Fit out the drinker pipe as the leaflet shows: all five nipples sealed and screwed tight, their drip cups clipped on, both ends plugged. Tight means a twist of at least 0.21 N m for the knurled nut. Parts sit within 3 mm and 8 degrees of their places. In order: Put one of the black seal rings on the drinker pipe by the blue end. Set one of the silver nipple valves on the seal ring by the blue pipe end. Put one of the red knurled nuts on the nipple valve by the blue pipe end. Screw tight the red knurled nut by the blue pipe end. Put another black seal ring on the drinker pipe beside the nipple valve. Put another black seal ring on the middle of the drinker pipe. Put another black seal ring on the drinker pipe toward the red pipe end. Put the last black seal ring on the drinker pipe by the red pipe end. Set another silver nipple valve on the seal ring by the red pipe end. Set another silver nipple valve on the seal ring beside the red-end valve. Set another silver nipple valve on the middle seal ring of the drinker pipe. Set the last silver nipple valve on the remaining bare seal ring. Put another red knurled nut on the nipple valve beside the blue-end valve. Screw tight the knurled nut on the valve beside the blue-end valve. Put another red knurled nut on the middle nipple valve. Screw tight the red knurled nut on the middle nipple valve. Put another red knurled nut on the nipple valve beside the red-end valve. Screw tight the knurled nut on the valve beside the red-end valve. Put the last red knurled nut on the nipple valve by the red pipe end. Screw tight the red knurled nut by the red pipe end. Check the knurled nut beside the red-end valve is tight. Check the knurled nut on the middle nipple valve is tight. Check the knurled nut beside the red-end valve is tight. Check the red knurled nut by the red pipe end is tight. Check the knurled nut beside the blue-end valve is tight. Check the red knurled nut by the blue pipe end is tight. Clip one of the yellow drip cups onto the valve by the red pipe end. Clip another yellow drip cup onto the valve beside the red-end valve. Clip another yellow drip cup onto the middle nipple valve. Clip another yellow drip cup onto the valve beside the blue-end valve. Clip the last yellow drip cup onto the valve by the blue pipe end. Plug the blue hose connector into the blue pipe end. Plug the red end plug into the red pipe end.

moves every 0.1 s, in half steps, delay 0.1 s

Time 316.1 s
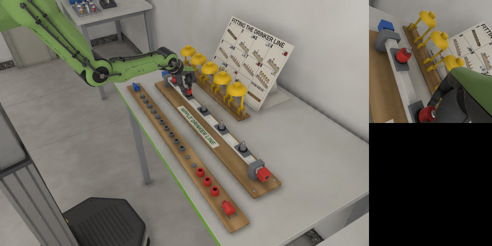C539 R496672512516598492545500589013t515527624i515565625m507544566r490541559e429604444

R506500498510528518500r500501499
R503502497511528515500
R503502497511528515500
R501500497512526513500t501507499i500494499r500501500
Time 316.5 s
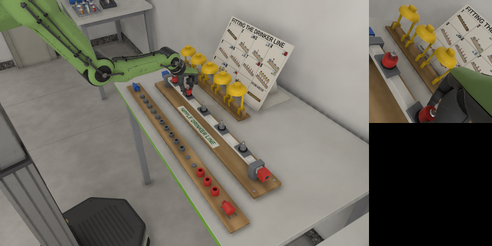C539 R497672512503600497562500578013t515527624i515565625m507544565r490542558e431604444

R501500497512526513500
R501500496512528513500
R503502495514528512500t502505499
R503502497514528512500
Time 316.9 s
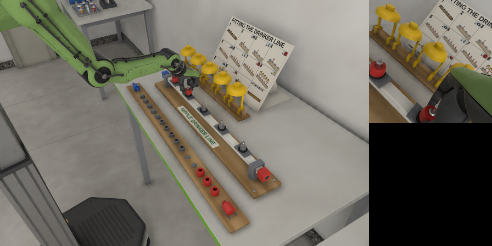C539 R496672511494600507576501565012t515528624i515566626m507544565r490543558e431604443

R501500497516526510500t502505499i501492498
R501500496516526510500t502507498i501491497
R501500496518526509500t502505499i501493498
R501502496518526509500t502505499
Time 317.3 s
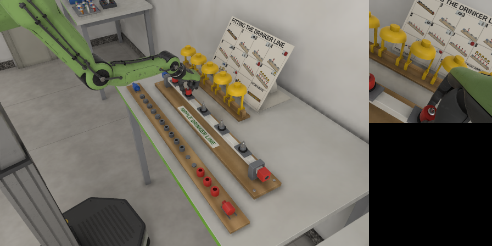C539 R496672511489597519587500549012t515528624i515565625m507544565r490543558e430605441

R501500496518526509500
R501502496519526509500
R498502494521526506500
R498500494521524506500i501494499
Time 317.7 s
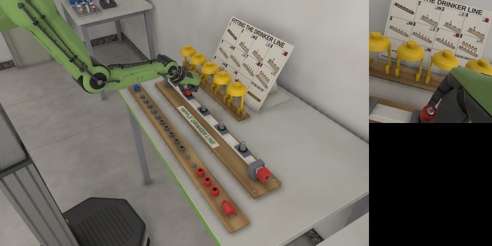C539 R497672511488593534595500533012t515528624i515565625m507544565r490543558e429606438

R499500496518520505500t502506499i501492498
R499502496516516504500t501507498i501490497m500500499r500500499
Rt502504499i501493498
hold
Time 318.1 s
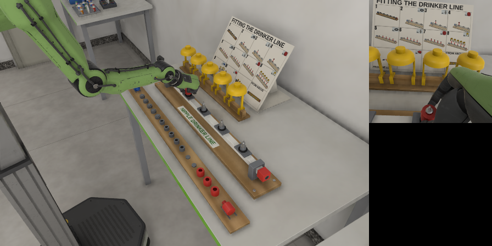C539 R496672511490588547598500520012t515528624i515565625m507544564r490543557e426608436

Rt501506499i501492498
Rt501505499i501494499m499500501r500500501
Rt501504499i501495499m500500501
Rt500501500i500498500m501500500r499500500
Rt500499500i500501500m500500499r500500499
Rt500498500i500502500
Rt500496500i500503500
hold
Rt500498500i500502500m500500502r500499502
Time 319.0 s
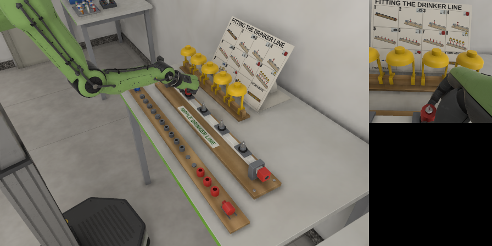C539 R496672511490588547598500520016t515526624i515568626m507544564r490543557e426608435

Rm500499506r500499505
Rt500499500m500499507r500498506
R501498502493492498500i500501500m500500506r500499505
R501498504484484496500m500500505r500499504
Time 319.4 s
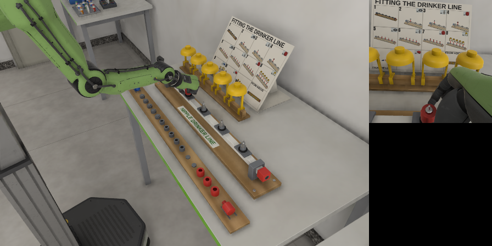C539 R496672511490588547598500520018t515524624i515570626m507543569r490541561e426608435

R502498506479478494500m500500502r500500503
R500498506477474494500m500500502
R499498504479474492500
R500496506481472491500
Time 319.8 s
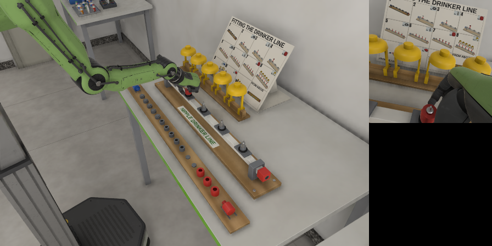C539 R496672511488593534594500533019t515523624i515571626m507543573r490540566e428607438

R499498504481472491500
R499498504481472491500
R499498503482472489500
R499498504484472488500
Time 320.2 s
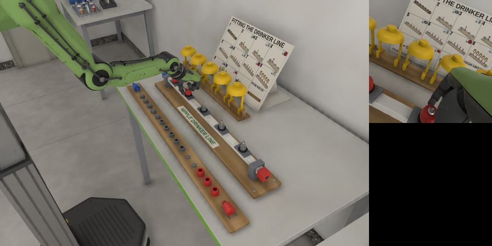C539 R496672511489598518586501551019t515523624i515571626m507543574r490540566e430605441

R499500503484472488500
R497500503486472488500
R497500503485470486500
R497500503485470486500
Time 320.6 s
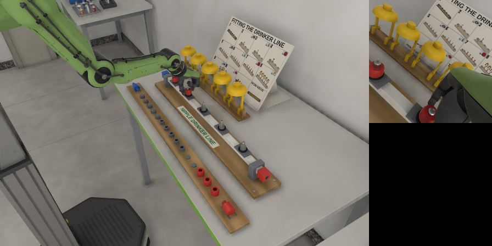C539 R497672511495600505574500567019t515523624i515571626m507543574r490540566e431604443

R497500503487472485500
R497500503489472485500
R496500501489472485500
R496500501488472483500
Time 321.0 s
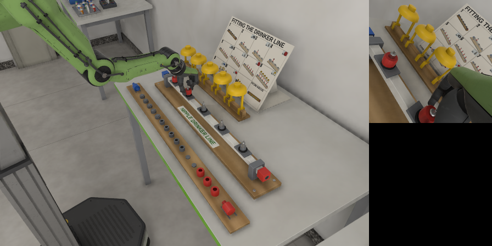C539 R497672512506600496558500581019t515523624i515571626m507543574r490540566e431604444

R496500499490472482500
R496500501490472480500
R496500499492472480500
R494500502492474480500
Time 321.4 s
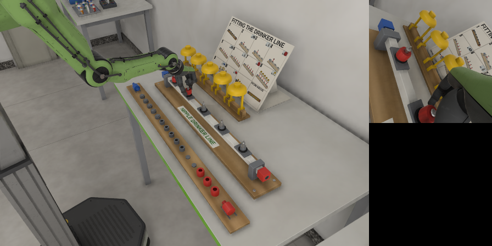C539 R496672511520598491541500591019t515523624i515571626m507543574r490540566e429604444

R494502500493474477500
R496502499493476477500
R496500499495480478500
R496500501496484480500
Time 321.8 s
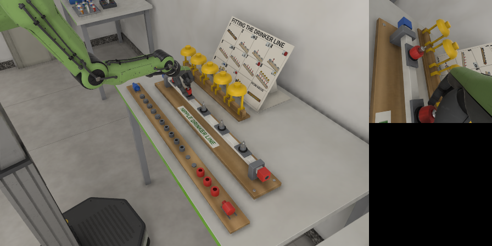C539 R496672511537593491523501597019t515523624i515571626m507543574r490540566e426606443

R497502499498490488500
R500500500
hold
hold
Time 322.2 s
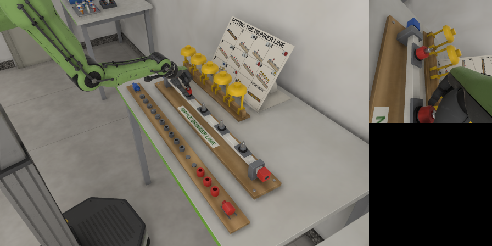C539 R496671511546589493516500599019t515523624i515571626m507543574r490540566e423606442

Rt500504501i500494500
hold
Rt500505500i500494500
Rt500502499i500498499
Rt500507498i500493498m500500499
Rt501512497i502488496m500500497r500500497
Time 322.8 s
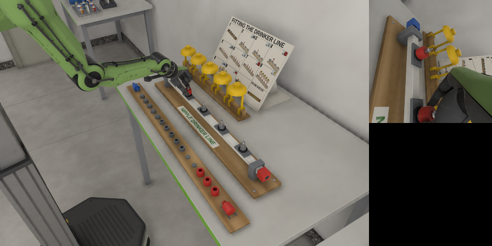C539 R496671512546589493516500599014t515526625i515566626m507543574r490540566e423606442

Rt501516496i502484495
Rt501515496i502485496m500500497r500500497
R500500500501502504500t501513497i502488497m500500497r500500497
R502500499501508510500t501508498i501492498m500500497
R504498499503516518500t501507499i501494499m500500497r500500497
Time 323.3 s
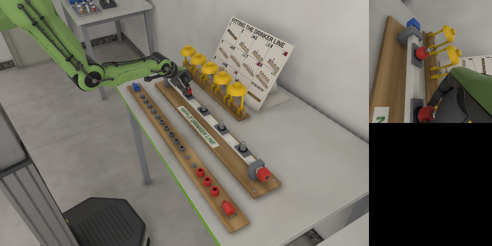C539 R496672512545589492516500599012t515527624i515565625m507544570r490541562e424606442

R504500499505520522500m500500497
R504500501505524524500i501493498r500501498
R504500501507524523500m500501498
R504500499508524520500
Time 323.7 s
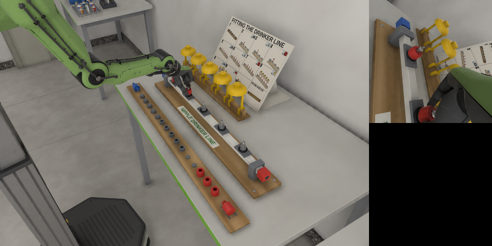C539 R496672512531595490529500596013t514527625i515566626m507544566r490541559e427605443

R504500499508524519500
R504500499508526519500
R504500499510526518500
R503500497510528518500
